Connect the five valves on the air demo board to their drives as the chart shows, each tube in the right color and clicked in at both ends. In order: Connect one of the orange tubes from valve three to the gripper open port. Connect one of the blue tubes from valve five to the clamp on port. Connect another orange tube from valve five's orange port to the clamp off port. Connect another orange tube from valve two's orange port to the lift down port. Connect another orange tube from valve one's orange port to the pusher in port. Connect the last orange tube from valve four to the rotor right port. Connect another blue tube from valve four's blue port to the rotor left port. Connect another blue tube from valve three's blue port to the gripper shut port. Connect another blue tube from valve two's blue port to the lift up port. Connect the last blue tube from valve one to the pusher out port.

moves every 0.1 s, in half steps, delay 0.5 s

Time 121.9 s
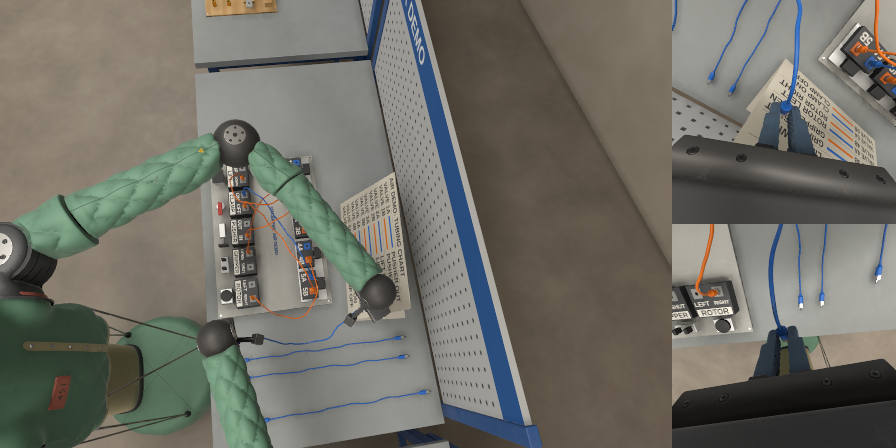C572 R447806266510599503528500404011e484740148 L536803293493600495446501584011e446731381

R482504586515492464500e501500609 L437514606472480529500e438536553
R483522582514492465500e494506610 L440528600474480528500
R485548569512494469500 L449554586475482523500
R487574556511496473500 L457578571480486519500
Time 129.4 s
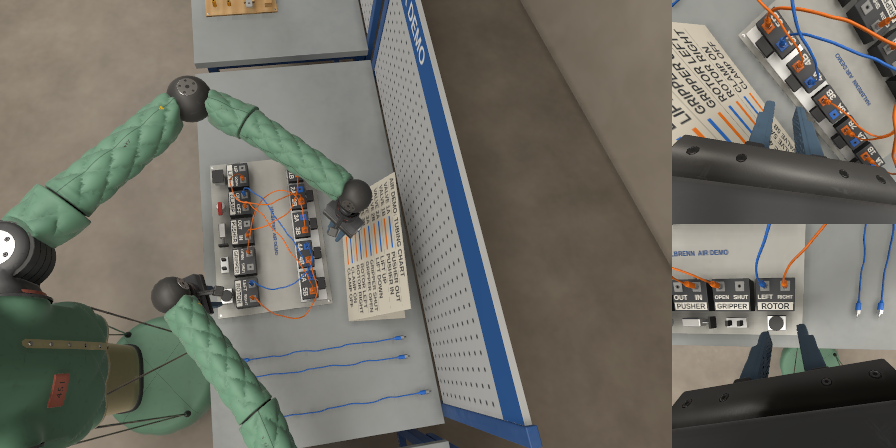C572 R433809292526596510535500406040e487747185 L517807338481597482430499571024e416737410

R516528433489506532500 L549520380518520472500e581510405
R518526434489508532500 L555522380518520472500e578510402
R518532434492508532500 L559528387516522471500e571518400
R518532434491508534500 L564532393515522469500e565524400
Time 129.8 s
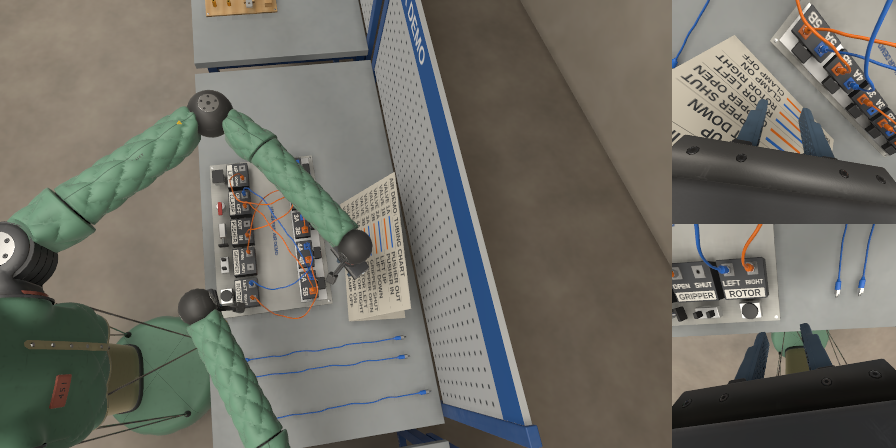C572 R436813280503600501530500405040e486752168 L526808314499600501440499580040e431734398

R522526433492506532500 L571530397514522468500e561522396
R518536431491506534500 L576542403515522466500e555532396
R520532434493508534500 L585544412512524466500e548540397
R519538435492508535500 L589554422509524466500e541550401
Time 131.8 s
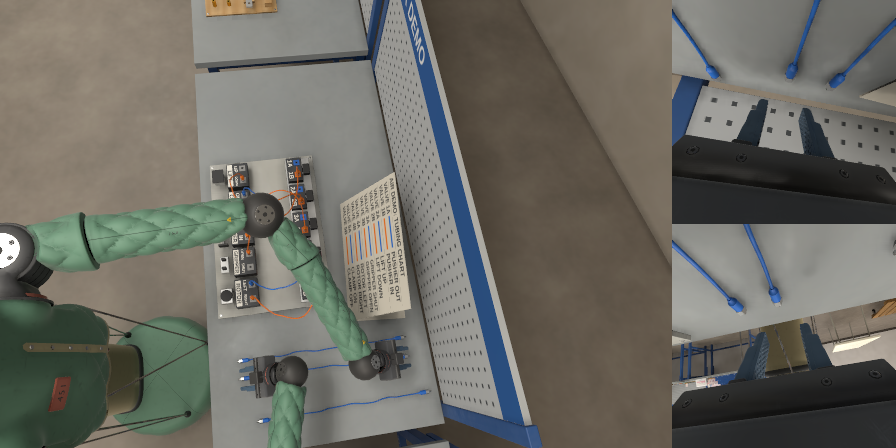C572 R448845237429570490514500401040e465775122 L576845253571570509488499599040e463755338

R498498504
hold
R497496503 L496496501
hold
R496500501500500500481 L497500503500500500481
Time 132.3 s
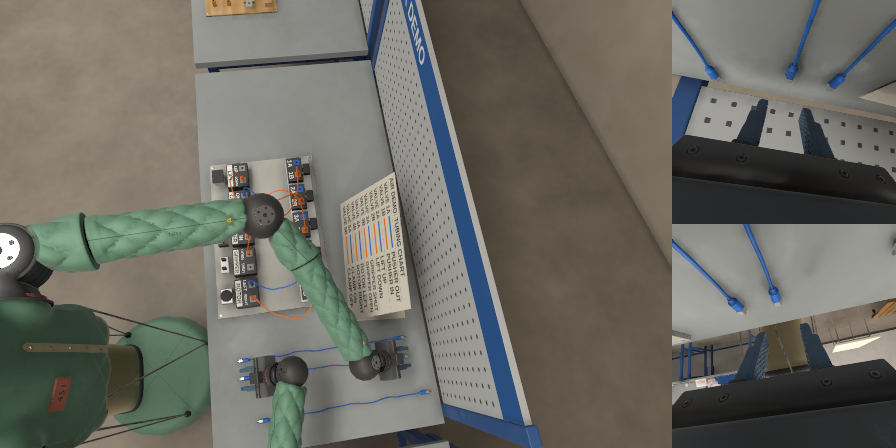C572 R449844237429570490514500401040e466775122 L576845253571570510488499599040e463755338

R496512501 L499508501
R496524501500502497500 L497520500
R497536503 L496534498499500501500
R497542500 L494538500
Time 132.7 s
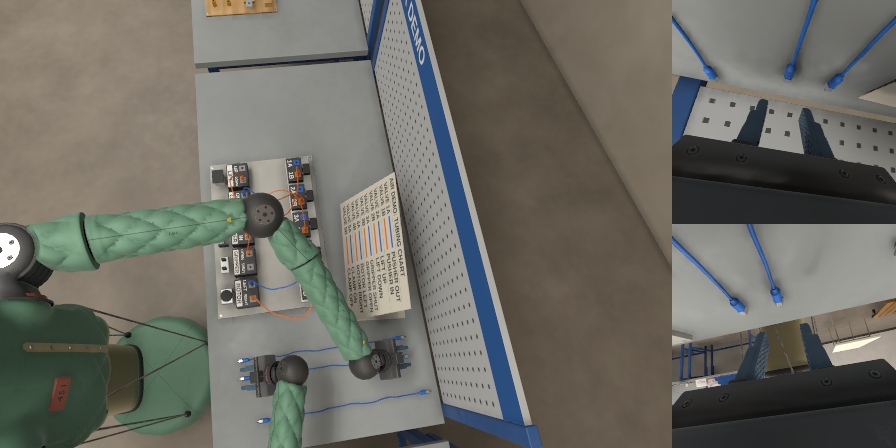C572 R449844237429570490514500401040e466775122 L576845253571570510488499599040e463755338

R496542501 L496536501
R499530501 L497526503499500499500
R499520501 L497520500
R499512501 L499510501
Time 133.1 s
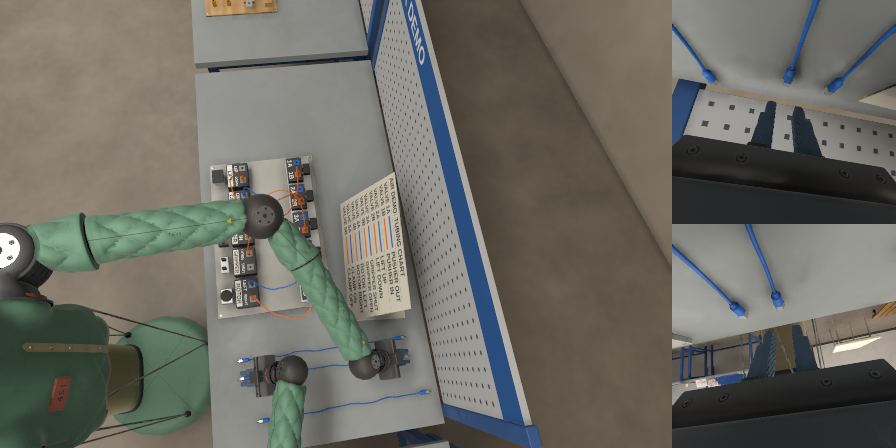C572 R448847237429570490513500401021e465776123 L576848253571570510488498599021e463757338

L499502501
R497500503
R497498503500500500479 L497496503500500500479
L497496503
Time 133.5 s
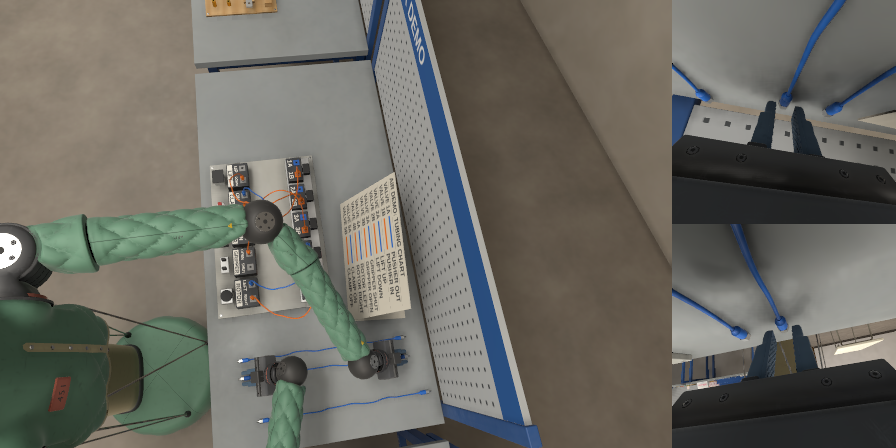C572 R448855237430570491513500401021e464780124 L576855253570571509488499599021e462762336

hold
hold
hold
hold
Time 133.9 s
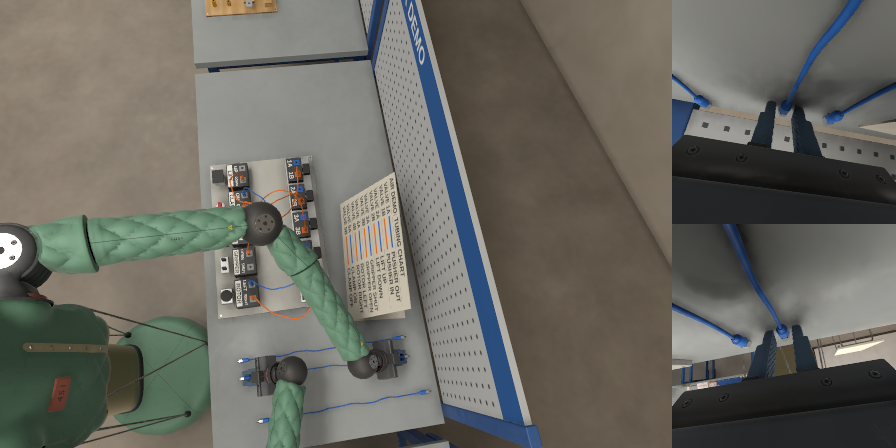C572 R448857237430571491513500401021e464781124 L576857253570570509488500599021e462763335

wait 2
R497486500 L496484501
R499470501500500497500e508484500 L496468501499500501500
R498448504502500493500e511472498 L493444504497498506500e509472497
R495428510502498487500e514464498 L486426508497494511500
R494414522503496480500e520458506 L467408520497490520500
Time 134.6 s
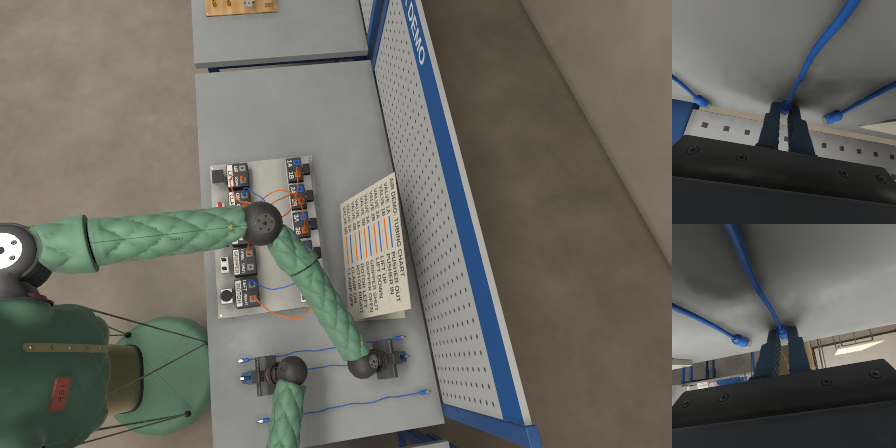C572 R448857237430570491513500401011e464781124 L576857253570570509488500599011e462763336

R493408537504496472500e528452518 L447398531495486530500
R491410549505494468500e533450532 L432394545492484535500
R491416555505494465500 L423400553492482538500
R491418561507494463500 L419406563490482539500
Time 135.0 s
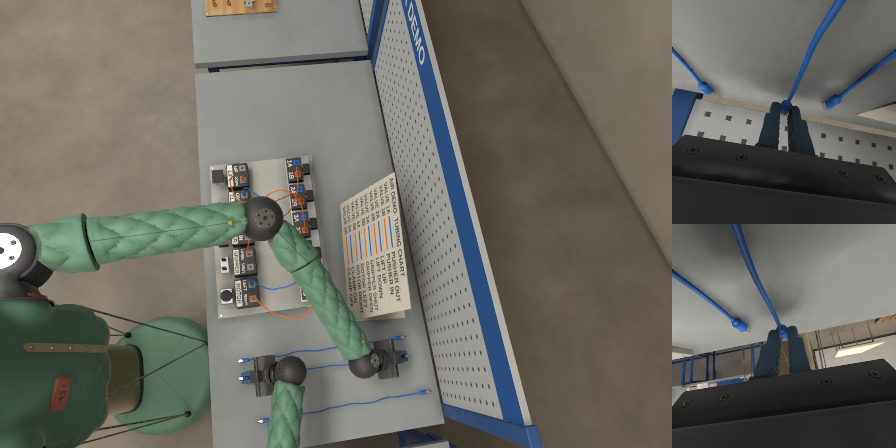C572 R448850238432573491513500401011e465778123 L576850253569572509487500599011e463759338

R491420563507494463500 L417410567489482541500
R490426565507494463500 L420416575488482539500
R489428568508494462500 L421420583486482538500e467470567
R488434569510494464500 L425428590485480536500
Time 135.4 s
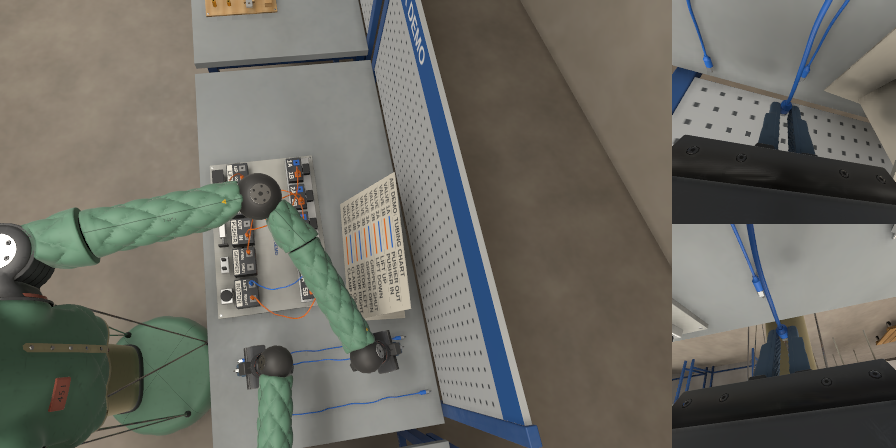C572 R447832245448585492517500401011e470768125 L565830260552584512477501597011e462745348

R488434572511492462500 L428430598483480538500
R488442572510494464500e527450584 L429442603483482538500
R488444575511494462500 L432446611482480536500
R488454575510494464500 L436456610482480533500
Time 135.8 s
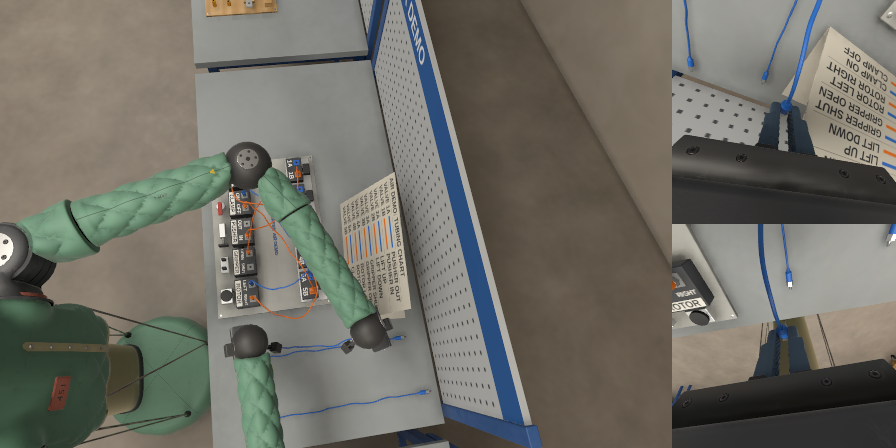C572 R446817258473596494521500402011e477758136 L549813274527596510465500594011e456735363

R488460575511492465500 L439464616479480533500e440514568
R486466576511494465500 L440472617478482532500e442512563
R486474573512494466500 L443482614479482531500e445514555
R485486575511494468500 L444494619481482529500e440530553
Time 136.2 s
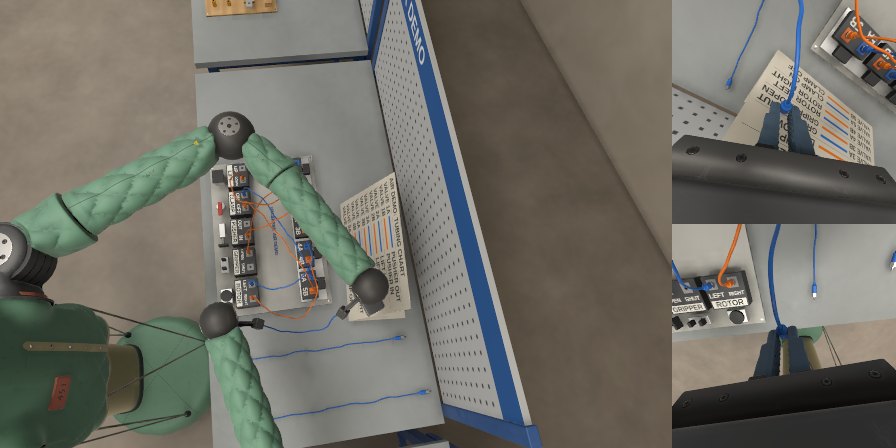C572 R444805273499600500525500403011e484748152 L535800294502600501453500588011e445730381

R489484573511494468500 L450494616478482526500e445526546
R485498575512494469500 L450508619478482526500e441524545
R484512573512494469500 L450520616478482523500e449530537
R487522570512494472500 L454530609480484522500e455538528
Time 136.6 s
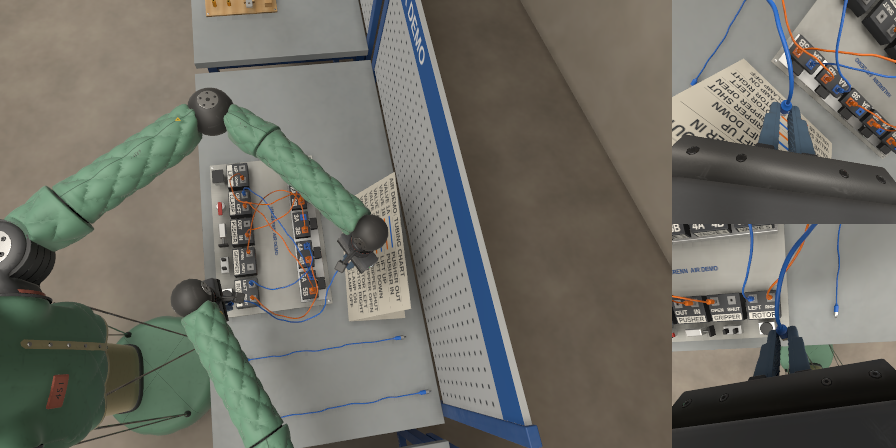C572 R442798289524597507529500404011e488738172 L524793318481597485441501581011e432730397

R488536566511494473500 L456544605480484519500e461540523
R488560558511494476500 L462568591481486518500e473548512
R491578549509494478500 L467584578484486515500e484554504
R498594535508496482500 L473598553487490512500e497552494
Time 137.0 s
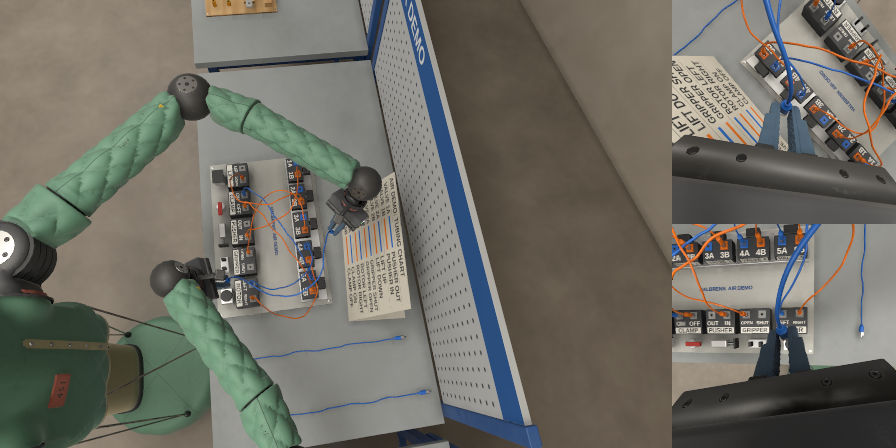C572 R440797305544589516533500406011e488735192 L514794343466588468431500573011e417734410

R505600523506498486500 L474602533491492508500
R517594512506498492500e490552512 L468594513494496505500
R528578507503498494500e494538500 L462576503497498503500
R534558504e499522493 L458556496497498500500
